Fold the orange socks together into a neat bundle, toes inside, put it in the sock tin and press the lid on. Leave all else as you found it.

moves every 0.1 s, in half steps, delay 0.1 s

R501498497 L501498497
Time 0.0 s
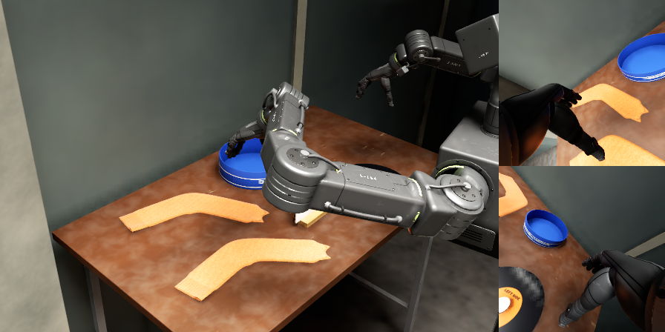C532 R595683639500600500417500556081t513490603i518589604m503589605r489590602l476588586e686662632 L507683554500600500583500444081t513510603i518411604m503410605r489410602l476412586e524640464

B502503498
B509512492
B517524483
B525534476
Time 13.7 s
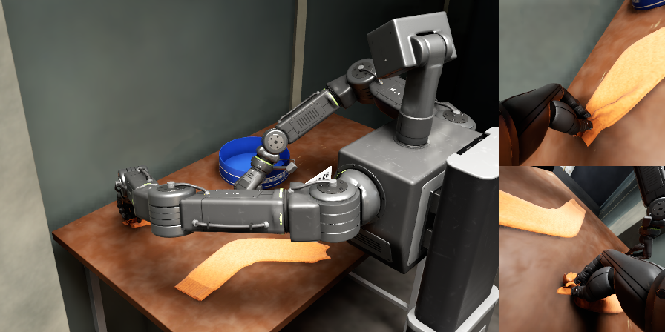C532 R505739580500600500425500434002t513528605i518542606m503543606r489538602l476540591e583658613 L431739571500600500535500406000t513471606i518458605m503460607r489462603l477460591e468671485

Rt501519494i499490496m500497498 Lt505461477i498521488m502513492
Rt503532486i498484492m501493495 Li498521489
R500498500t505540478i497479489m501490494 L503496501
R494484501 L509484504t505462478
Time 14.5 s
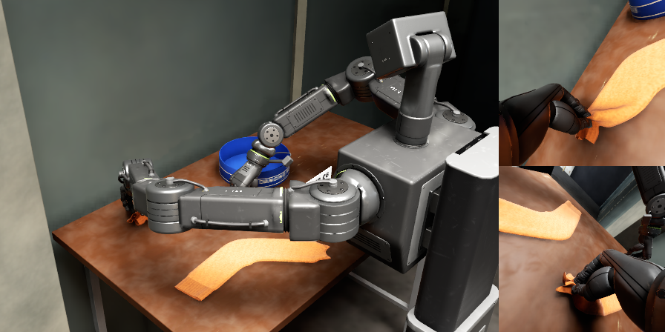C532 R502733581500600500425500434001t513530605i518543606m505543606r489538602l476540591e582656613 L434733573499600500535500406000t513469605i518458606m503460606r489462603l477460591e468668484

R454444505e472486482 L548444520
R459456506500500500500 L542456519
R467466504m500488494 L533466512
R482480502 L520480506
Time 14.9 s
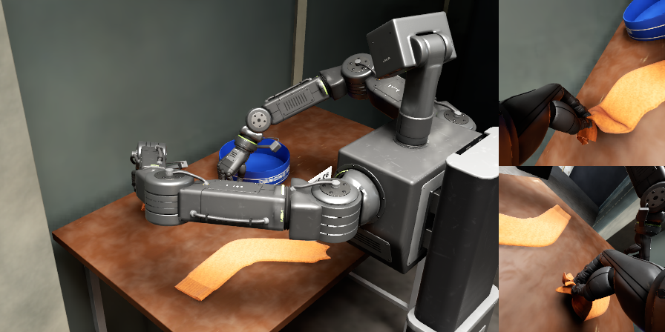C532 R494724582500600500425500434001t514530605i519543606m504543606r489538602l476540591e578653610 L442724576499600500535500406000t513469605i518458606m503460606r489462603l477460591e467662483

Rt505538478
Rt505539478
hold
Ri496476487
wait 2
R503492498e497496499 L504490500e501488506
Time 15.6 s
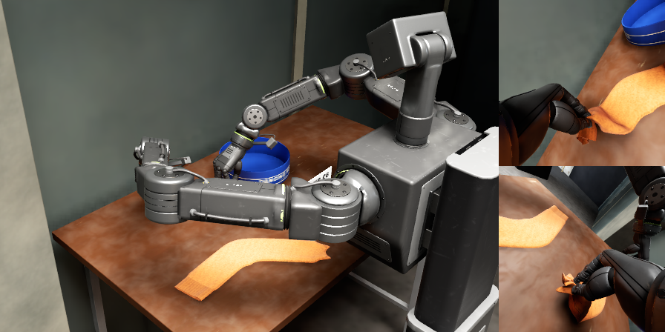C532 R492722582500600500425500434000t513530605i518543606m501543606r489538602l476540591e577653609 L443722576500600500535500406000t513469605i518458606m503460606r489462603l477460591e467661483

R503478498e497482499 L503476501e501474506
R503460498e496466498 L503458501e500458507
R503446501e499458498 L503446498e500456504
R503446501e499458498 L503446498e499458503
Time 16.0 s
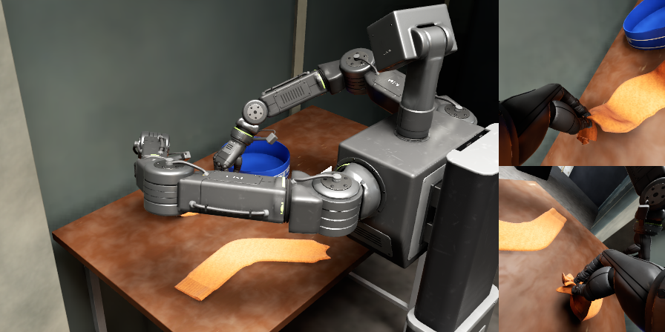C532 R492718582500600500425500434000t513530605i518543606m501543606r489538602l476540591e577649609 L443718576500600500535500406000t513469605i518458606m503460606r489462603l477460591e467657483

R503452501e497462499 L502450499e500460504
R502456499e497462499 L502456499e501460506
R502454499e497460499 L503456501e501458506
R503452498e497458499 L504452500e500456504
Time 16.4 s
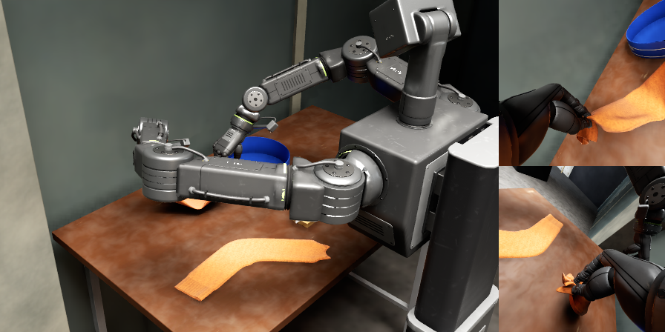C532 R492710582500600500425500434000t513530605i518543606m501543606r489538602l476540591e577641609 L443710576500600500535500406000t513469605i518458606m503460606r489462603l477460591e467649483

R504452500e497458499 L503452498e500456504
R504454500e497460499 L503454498e500456504
R503454501e497460499 L502454499e501458506
R502452499e496458498 L503450501e499454506
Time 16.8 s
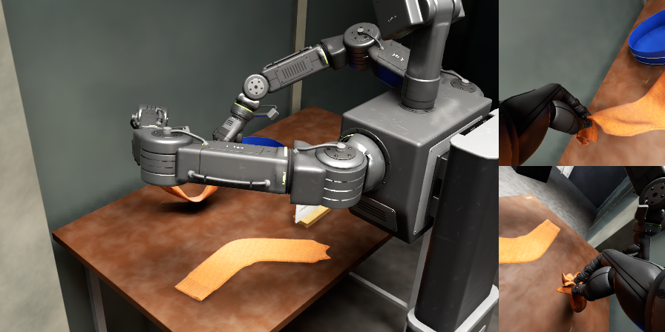C532 R492700582500600500425500434000t513530605i518543606m501543606r489538602l476540591e577632609 L443701576500600500535500406000t513469605i518458606m503460606r489462603l477460591e467640483

R502454499e496460498 L503454501e499456506
R503464498e496466498 L504462500e499462506
R504478500e494478499 L503478498e501476506
hold
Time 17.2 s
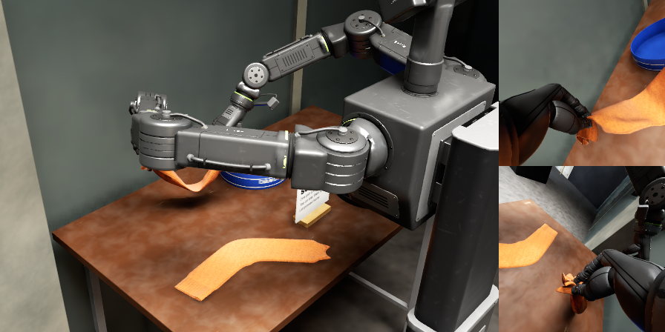C532 R492693582500600500425500434000t513530605i518543606m501543606r489538602l476540591e577624609 L443693576500600500535500406000t513469605i518458606m503460606r489462603l477460591e467632483

hold
hold
hold
hold
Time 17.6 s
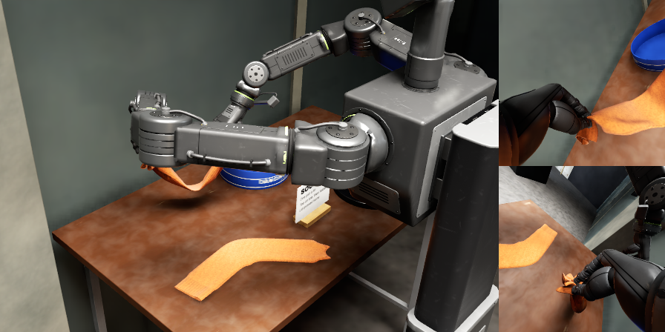C532 R492693582500600500425500434000t513530605i518543606m501543606r489538602l476540591e577623609 L443693576500600500535500406000t513469605i518458606m503460606r489462603l477460591e467631483

hold
hold
hold
hold
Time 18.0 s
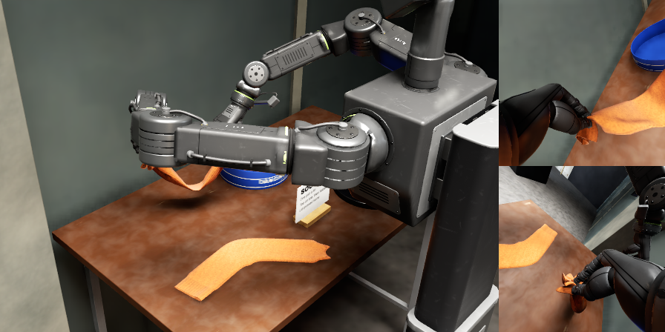C532 R492693582500600500425500434000t513530605i518543606m501543606r489538602l476540591e577623609 L443693576500600500535500406000t513469605i518458606m503460606r489462603l477460591e467631483

hold
hold
hold
hold
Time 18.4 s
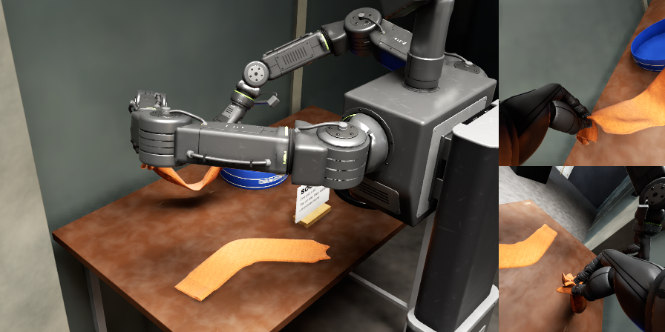C532 R492693582500600500425500434000t513530605i518543606m501543606r489538602l476540591e577623609 L443693576500600500535500406000t513469605i518458606m503460606r489462603l477460591e467631483

hold
hold
hold
hold
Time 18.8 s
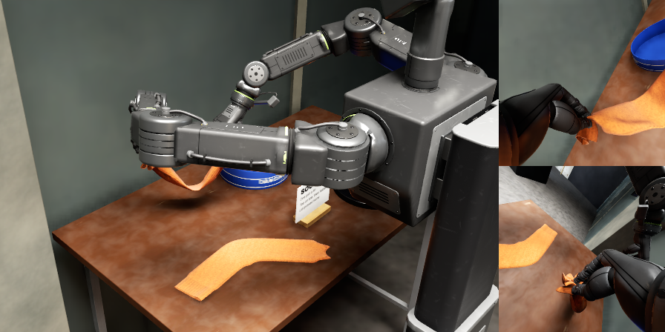C532 R492693582500600500425500434000t513530605i518543606m501543606r489538602l476540591e577623609 L443693576500600500535500406000t513469605i518458606m503460606r489462603l477460591e467631483

hold
hold
hold
hold
hold
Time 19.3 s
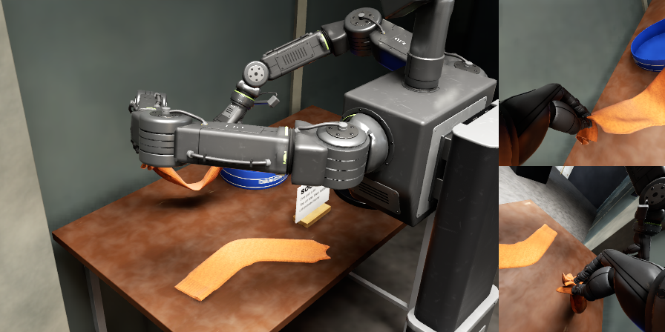C532 R492693582500600500425500434000t513530605i518543606m501543606r489538602l476540591e577623609 L443693576500600500535500406000t513469605i518458606m503460606r489462603l477460591e467631483

hold
hold
hold
hold
hold
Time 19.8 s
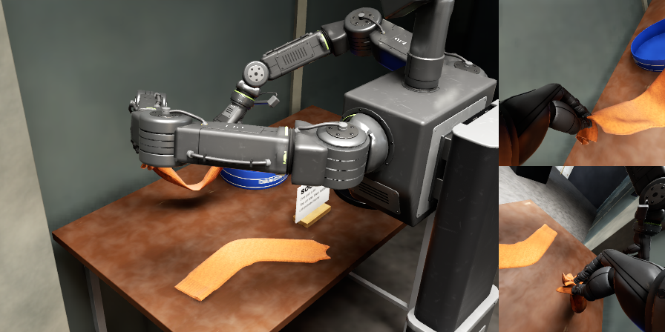C532 R492693582500600500425500434000t513530605i518543606m501543606r489538602l476540591e577623609 L443693576500600500535500406000t513469605i518458606m503460606r489462603l477460591e467631483

hold
hold
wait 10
Re500522504
R503498498e509546511
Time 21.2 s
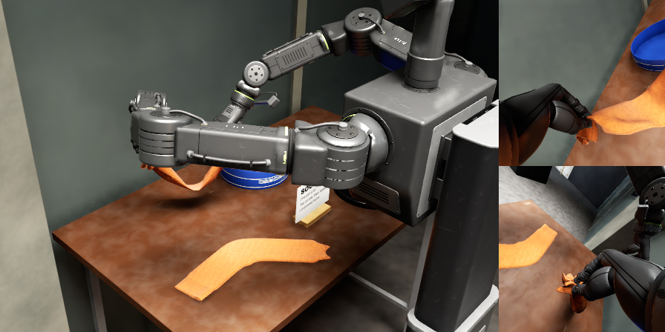C532 R492693582500600500425500434000t513530605i518543606m501543606r489538602l476540591e577623609 L443693576500600500535500406000t513469605i518458606m503460606r489462603l477460591e467631483

R502498499500500500500e513564513
Re512576509 Le500504504
Re512580504
Re511586498
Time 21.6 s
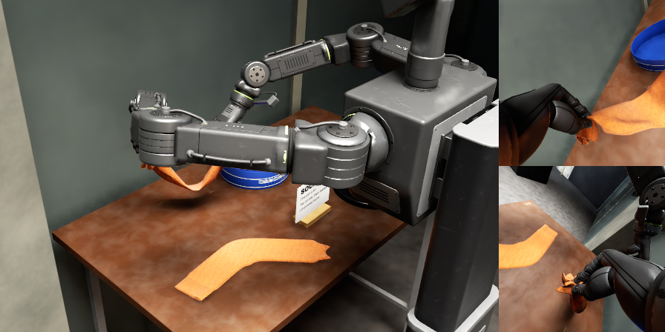C532 R492692582500600500425500434000t513530605i518543606m501543606r489538602l476540591e579632611 L443693576500600500535500406000t513469605i518458606m503460606r489462603l477460591e467630483

Re509586492
R507500496e505574490 L509500492500498500500
R516502488500496500500e507550493 L521504477500496500500
R527502476500490500500e513522502 L536504459500492500500
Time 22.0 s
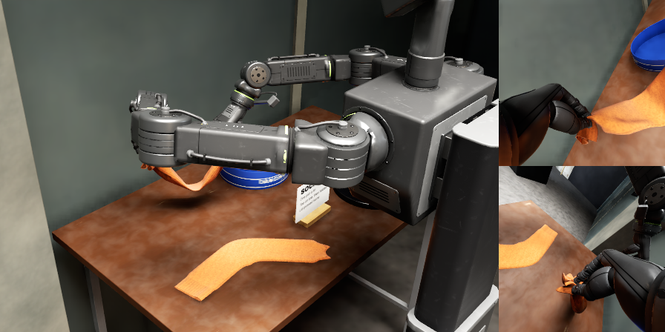C532 R492693582500600500425500434000t513530605i518543606m501543606r489538602l476540591e581646610 L444693576500600500535500406000t513469605i518458606m503460606r489462603l477460591e467630482

R542502462500486500500 L549502439500488500500
R552502451500484500500 L558502426500484500500
R557502448500484500500 L563502423500482500500
R558504450500482500500 L567504426499482498500
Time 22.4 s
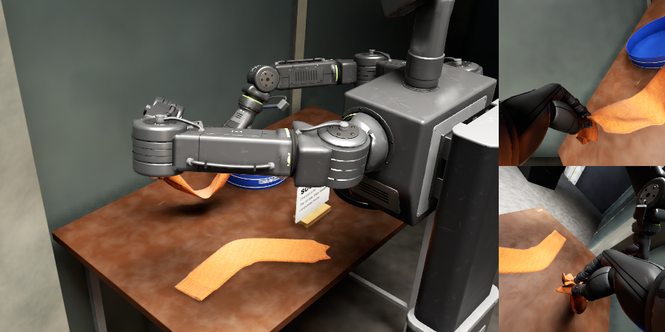C532 R499693575500600500431500428000t513530605i518543606m501543606r489538602l476540591e585650612 L452694565499600501543501410000t513469605i518458606m503460606r489462603l477460591e466629472

R559506451500482500500 L568506425499482498500
R559506451500482500500 L569506422499484498500e509504438
R559504451499482498500 L567504423499484498500
R560504449499482498500 L566504421497482499500
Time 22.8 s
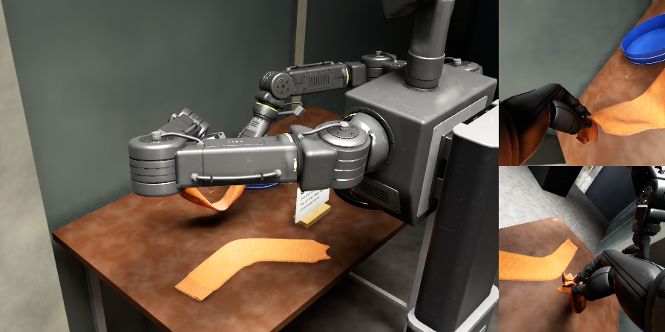C532 R509694566500600501439500421000t513530605i518543606m501543606r489538602l476540591e590651613 L464695551499600501552501415000t513469605i518458606m503460606r489462603l477460591e467630459

R562504448499482498500 L565504419497482499500
R558510450500484500500e517506504 L561510424497484499500
R550522455500486500500e513510502 L552522435499488498500
R537536465497490499500e508516497 L538536448499490498500
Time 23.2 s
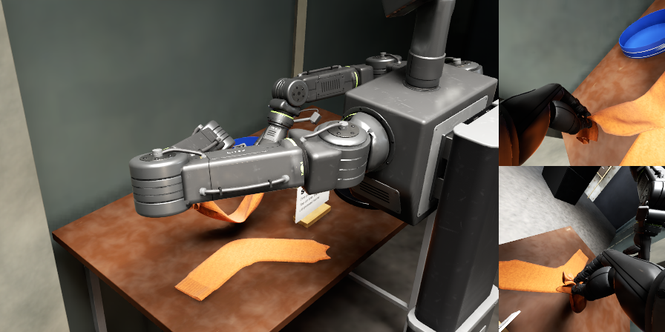C532 R520696557500600501448501415000t514530605i518543606m501543606r489538602l476540591e594652614 L475696537499600500561501421000t513469605i518458606m503460606r489462603l477460591e470632448

R525550473497494499500 L524550464
R519558477 L515560472
R521562473 L513562471
R526560470 L513560464
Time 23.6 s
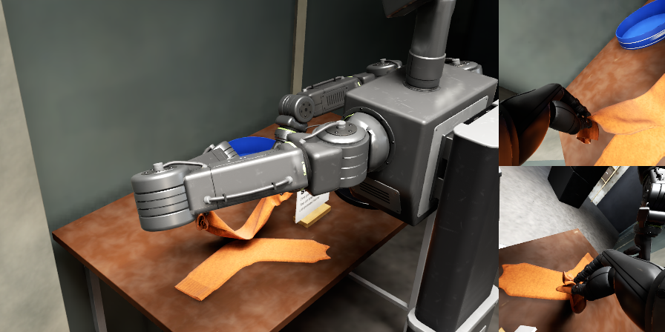C532 R524705552500600500451500413000t514530605i518543606m501543606r489538602l476540591e595656614 L479705530500600500564500423000t513469605i518458606m503460606r489462603l477460591e471636443

R531558467 L516560457
R533556466 L516560457
R538556470 L510558459e508512486
R540556473 L504556460
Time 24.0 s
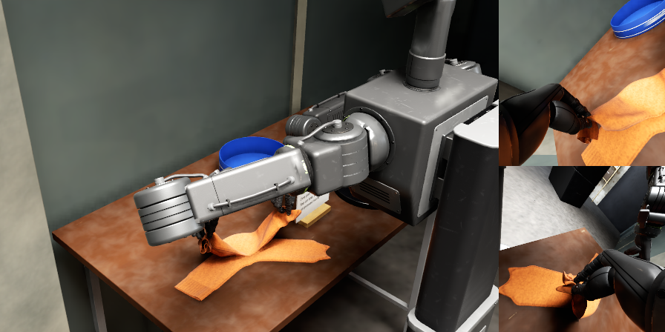C532 R529716546500600500451500413000t514530605i518543606m501543606r489538602l476540591e597663612 L481717523500600500564500423000t513469605i518458606m503460606r489462603l477460591e473640440

R543554478 L497552457
R542552481 L496550455
R544550484 L493550455
R543550490 L494550459
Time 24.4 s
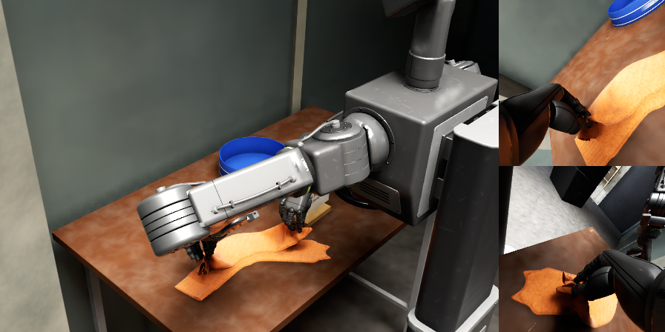C532 R536726542500600500451500413000t514530605i518543606m501543606r489538602l476540591e601669610 L480726515500600500564500423000t513469605i518458606m503460606r489462603l477460591e475641436

R541546494 L490544464
R535542495 L488538470
R530536495 L489532474
R521528496 L491526482
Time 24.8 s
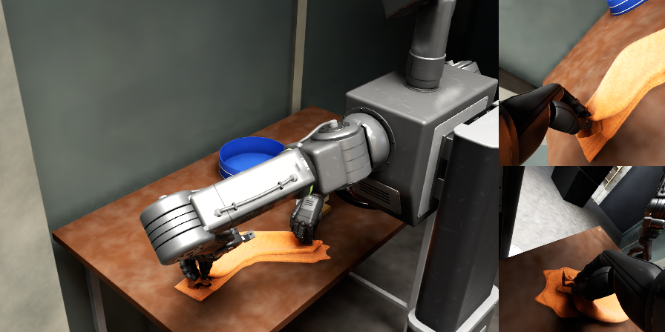C532 R543734540500600500451500413000t514530605i518543606m501543606r489538602l476540591e607673608 L478735509500600500564500423000t513469605i518458606m503460606r489462603l477460591e477643433

L496514490
R506506499 L500504496
hold
hold
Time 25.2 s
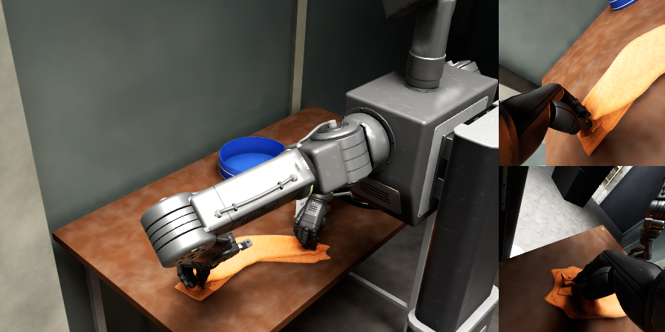C532 R545737540500600500451500413000t514530605i518543606m501543606r489538602l476540591e609674608 L476737507500600500564500423000t513469605i519458606m503460606r489462603l477460591e477644433

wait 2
Rt504536480i497478489m503490495r500502501l500502501 Lt504464481i497519490m501510494r500498500l499499501
Rt501519492i499494497m502502499r499508502l497510503 Lt501483493i499503498m500496499r499490501l496490503
Rt499491500i500517501m502521501r497527502l499524502 Lt500511500i500481501m499480500r497473501l498476503
Rt499475500i500527500m500529500r500531500l500527500 Lt500525499i500472500m499468500r498469500l501471500
Rt499471500i499524499m501523499r500521499l502522498 Lt500530500i499476500m500474499r500478499
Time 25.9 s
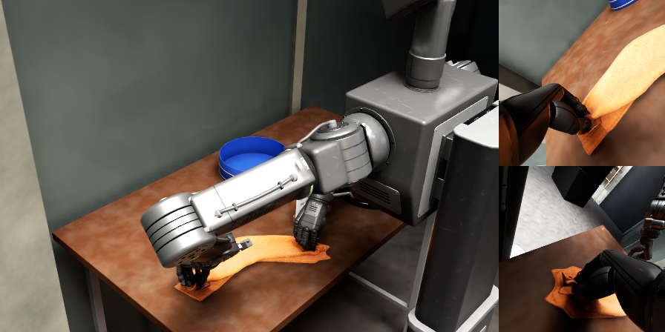C532 R545737540500600500451500413004t513532604i518547606m502549606r488549604l474551594e609674608 L476737507500600500564500423002t513468604i518453606m503453606r488450604l473449595e477644433

Rt500482499i499516498m501512498r502508498 Lt499518499i499485498r502489498l502492498
Rt500494499i500506499m501504499r501505499l502506498 Lt499506500i500494499r502496499l502495498
Lm500499500l501496499
hold
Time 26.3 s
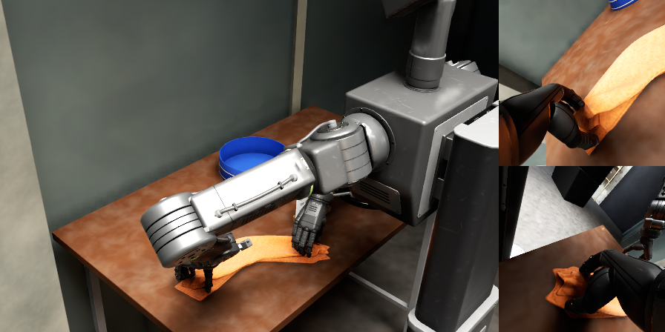C532 R545737540500600500451500413054t513506604i517572605m503572605r489570602l476573592e609674608 L476737507500600500564500423054t512495604i518428605m503427605r489428602l476429593e477644433

Rl500501500
hold
hold
R503492501500502500500 L503492501500502500500
R501474502500508500500 L503476501501508502500
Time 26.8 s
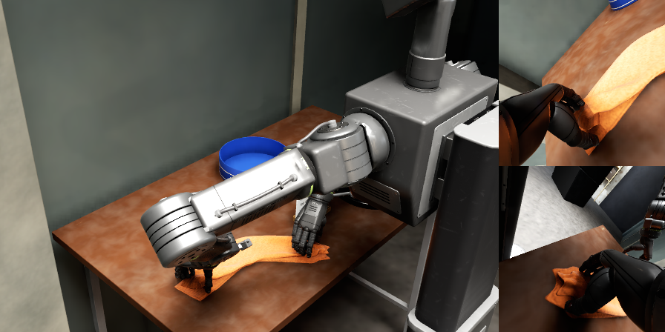C532 R545737540500600500451500413055t513505604i518573605m503573605r489573602l477575592e609674608 L476737507500600500564500423055t512495605i518427605m503427605r489427602l477425592e477644433

R501460502499522503500 L503466498501520502500
R500460500498544504500 L502466496503540501500
R501468497497564507500 L500474493504558500500
R501478497495572508500 L500482493506566499500
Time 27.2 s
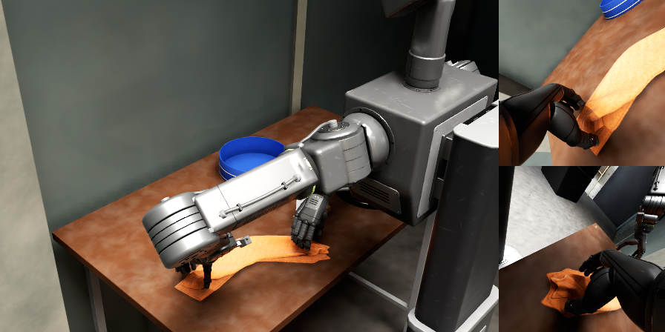C532 R545732540499600499440499420055t513505604i518573605m504573605r489573602l477575592e612675608 L477733507500600500554501416055t512495605i518427605m503427605r489427602l477425592e479641429

R500486500495572508500 L500486493506566499500
R500492500495558508500 L500490496507554500500
R500494500497544507500 L497492499506544501500
R502496499499536506500 L497496499506536501500e495492508
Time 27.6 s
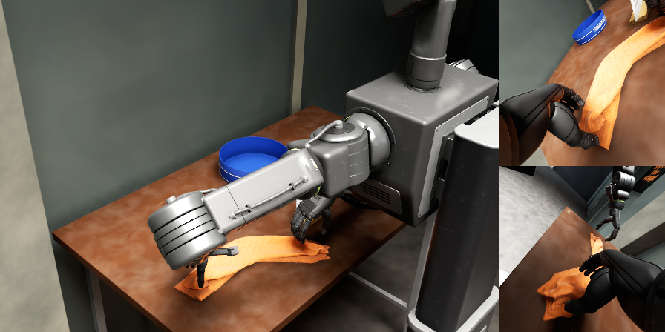C532 R544729540495600498414495448055t513505604i518573605m504573605r489573602l477575592e623683601 L477730505501600503521503402055t512495605i518427605m503427605r489427602l477425592e481638425

R502498499499532503500 L496496498503532501500
R502498499499530503500 L500496496503536501500
R502498499499528503500 L501494497503544501500
R502496499498526504500 L502494496504552500500
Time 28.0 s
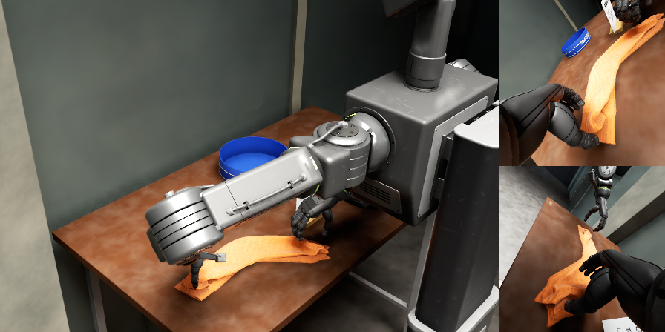C532 R544728540492600498404492472055t513505604i518573605m504573605r489573602l477575592e627688596 L476730505502600505495505400055t512495605i518427605m503427605r489427602l477425592e480636426

R502498499499520503500 L502494496507558500500
L501492497509562499500
L501492497507556500500
L500494500504546500500
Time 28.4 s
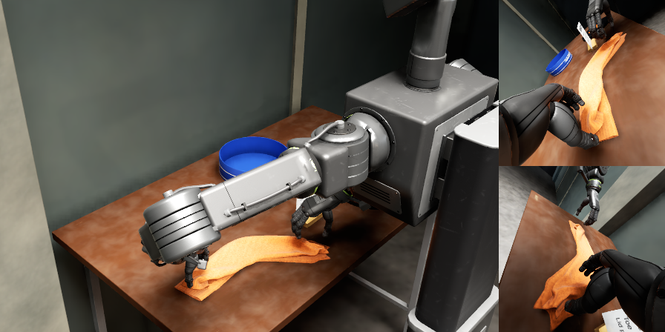C532 R544728540490600498402490485055t513505604i518573605m504573605r489573602l477575592e629691592 L476729504504600508461509408055t512495605i518427605m503427605r489427602l477425592e479638428

L502496499503530501500
hold
hold
hold
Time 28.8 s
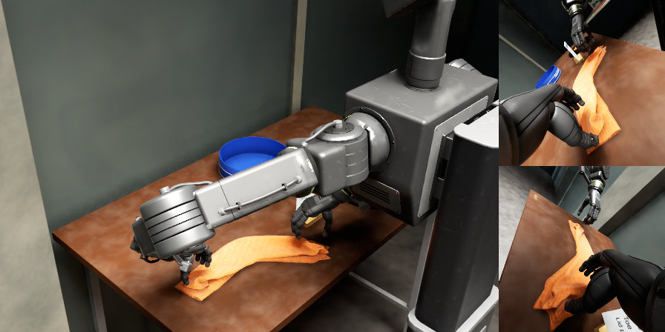C532 R544728540490600499402490485055t513505604i518573605m504573605r489573602l477575592e629691592 L475728504506599509442511419055t512495605i518427605m503427605r489427602l477425592e477638431

hold
R503502501 L503502501
R504518502 L503518505
R504538502500502500500e507502496 L503536508498502501500
R503550501e507504493 L504546510
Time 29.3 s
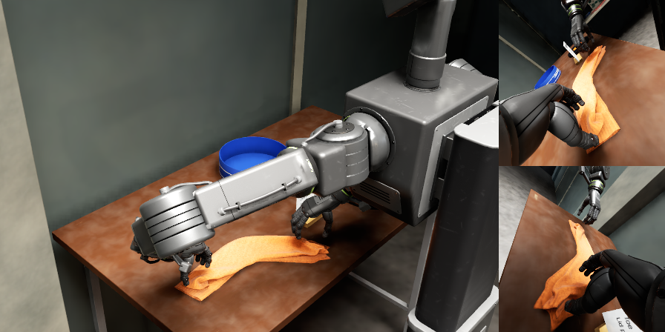C532 R544729540490600499402490485055t513505604i518573605m504573605r489573602l477575592e630691591 L475729504506599509442511419055t512495605i518427605m503427605r489427602l477425592e477639432

R503552501498504501500e507506489 L503544508500502500500
R503544501 L503538505500502500500e494526520
R504534500 L504530502e497522514
R503520498 L504518500e500514504
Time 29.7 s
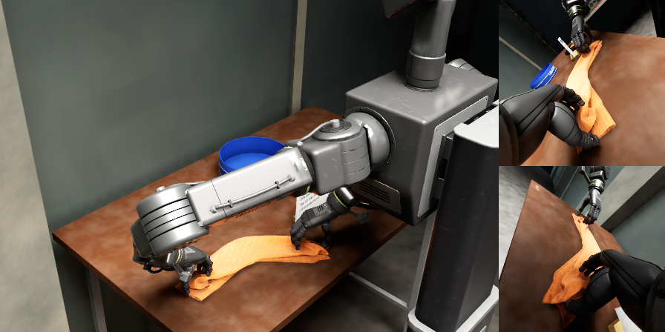C532 R544738540490599498401490487055t513505604i518573605m504573605r489573602l477575592e631692590 L475738506506599509441511420055t512495605i518427605m503427605r489427602l477425592e475643438

L503508501
Rt502500500 Lt501499500
Rt503500501
R502510503501500502500
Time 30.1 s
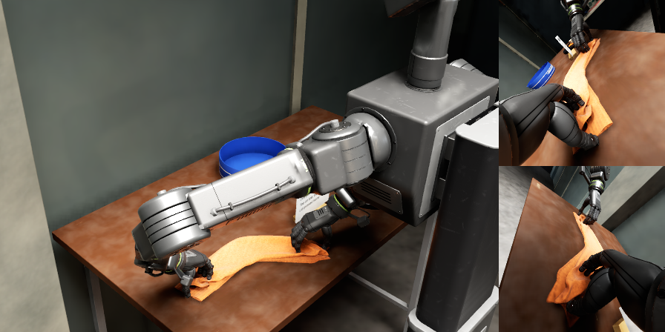C532 R544739539491600498401490487054t511506604i518573605m504573605r489573602l477575592e631693589 L476739506506599508441510420055t512495605i518427605m503427605r489427602l477425592e474644438

Rt503500501
Rt503500501
R501510502t502503500i500497500m500497500r500497500l500497500 Lt500497500i500503500m500503500r500503500l500502500
R498510501t502505500i500495500m500495500r500495500l500495500 L503504501t500495500i500505500m500505500r500505500l500504500
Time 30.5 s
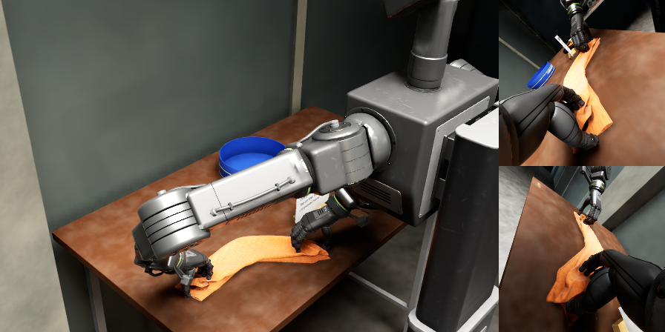C532 R544739540491600499401491486053t511507604i518573605m504573605r489573602l477574592e631693589 L476740506506600508441510420055t512495605i518427605m503427605r489427602l477426592e474644438

R494510499i500495500m500495500l500495500 L505504504i500505500m500505500r500505500
R494508499i500495500m500495500r500495500l500495500 L506504506i500505500m500505500r500505500l500503500
R492508498i500495500m500495500r500495500l500495500 L507504507i500505500m500505500r500505500l500504500
R492508498i500495500m500495500r500495500l500495500 L507504507i500505500m500505500r500505500l500504500
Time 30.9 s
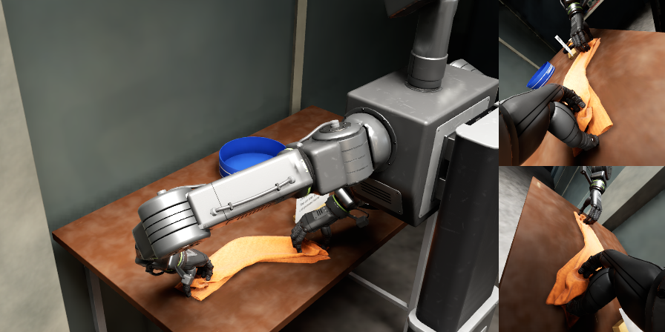C532 R544739539491600499401491486049t511506604i518567605m504567605r489568602l477568592e630693589 L476740506505600508441510420051t512495604i518433605m503432605r489433602l477430592e474645439

R492506498i500495500m500495500r500495500l500495500 L507504507t500494500i500505500m500505500r500505500l500503500
R492506498i500495500m500495500r500494500l500495500 L507504507i500505500m500505500r500505500l500504500
R491506501t502506500i500495500m500495500r500494500l500495500 L505504508t500499500i500505500m500505500r500505500l500504500
R491506501t502507501i500495500m500495500r500494500l500495500 L505504508i500505500m500505500r500505500l500504500
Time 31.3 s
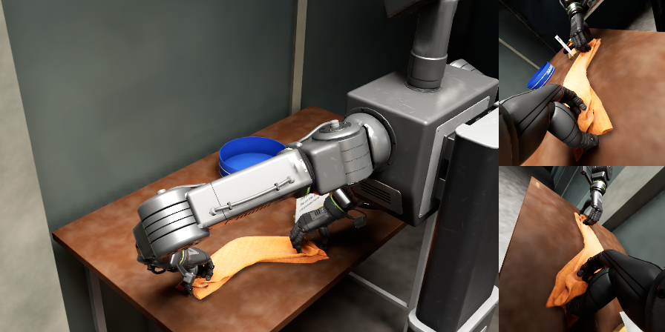C532 R542739539491600499401491486042t511506604i518560605m504561605r489560602l477561592e629694589 L477740508506600508441510420043t512494604i518439605m503438605r489440602l477436592e474645439

R491506501i500495500m500495500r500494500l500495500 L504504507i500505500m500505500r500505500l500504500
R491506501t502507500i500495500m500495500r500494500l500495500 L506504506i500505500m500505500r500505500l500504500
R493506500t502506500i500495500m500495500r500494500l500495500 L507504507i500505500m500505500r500505500l500505500
R493508500t502507500i500494500m500495500r500494500l500495500 L507504507i500506500m500505500r500505500l500505500
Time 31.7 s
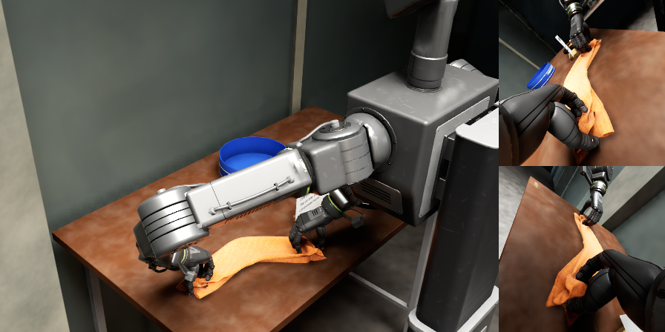C532 R540739539491600499401491487033t511508604i518554606m504555605r489553603l477555592e627694588 L478740509506599508441510420040t512497604i518445606m503444605r489446602l477441592e474645440

R493508500t501508500i500494500m500494500r500494499l500495500 L507504507i500506500m500505500r500506500l500505500
R491506501i500494500m500494500r500494499l500495500 L507506507i500506500m500504500r500506500l500506500
R491506501t502508500i500494499m500494499r500494500l500495500 L506506506i499506499m500504500r500506500l500506500
R491506501t502508500i500493499m500494499r500495500l500495500 L506506506i499506500m500504501r500506500l500506500
